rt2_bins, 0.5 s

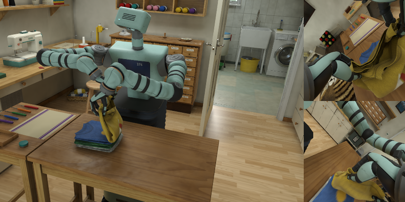R 420 -12 202, 0 14 -99, 1 99 14, 1, tips 11 28 105, 14 41 105, 4 43 106. L 558 -2 185, -2 14 -99, -13 98 14, 0, tips 11 -28 105, 22 -40 105, 4 -41 106. Base. Camera 1472 443 689, -89 -22 -40, -26 96 5

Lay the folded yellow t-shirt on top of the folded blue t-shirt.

0 130 112 118 137 128 129 255 128 128 128 128 128 128 128 128 128 131 113 118 136 129 138 255 128 128 128 128 128 128 128 128 128 128 128 128
